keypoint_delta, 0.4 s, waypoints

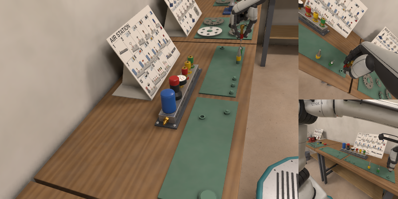R 389 507 1168, -1 100 0, -93 0 37, 10, tips 22 50 177, 34 81 178, 9 80 178, -14 61 79, -31 60 72. Base. Camera 598, -8 58 81, 99 13 0

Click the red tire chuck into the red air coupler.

R439480450493500503511500497t499514496i499493498m500493497r500500500l501499501 B500500500
